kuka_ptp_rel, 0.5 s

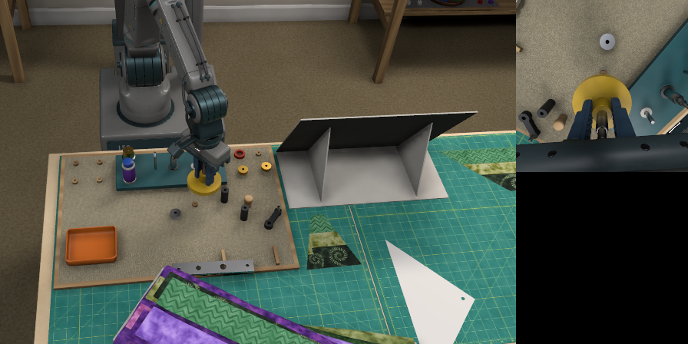R joints -1 11 17 111 -4 58 70, 468 121 101, 1 0 -100, -76 -65 0, 24. Torso joints 460. Base. Camera 1443 -17 1223, -65 18 -74, 16 98 9

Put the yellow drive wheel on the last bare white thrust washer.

PTP_REL {A1 0.08, A2 -11.80, A3 0.36, A4 14.00, A5 4.15, A6 -2.70, A7 -1.72}
GRIP(14.2)
